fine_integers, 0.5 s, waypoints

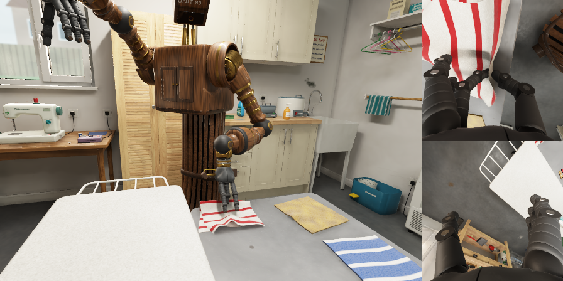R 676 14 1334, 0 0 -100, 0 100 0, 126, tips 0 -75 145, 23 74 147, 0 74 147, -23 74 147. L 311 355 767, 15 15 -98, -72 -66 -21, 0, tips 0 7 141, 23 -78 145, 0 -8 146, -23 -78 145. Camera 1038 668 1220, -86 -45 -24, -47 88 3
67590,1431,133435,-8,-31411,3,12610,0,-7531,14509,2303,7362,14674,0,7362,14674,-2303,7362,14674,31085,35511,76733,-26898,11902,-1223,0,0,689,14137,2303,-7801,14532,0,-828,14602,-2303,-7779,14498

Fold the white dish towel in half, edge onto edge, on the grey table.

67598,1449,133431,-8,-31413,2,12610,0,-7528,14510,2303,7360,14675,0,7360,14675,-2303,7360,14675,31082,35512,76735,-26898,11904,-1221,0,0,-1717,12581,2303,-7776,14543,0,3283,11410,-2303,-7775,14544
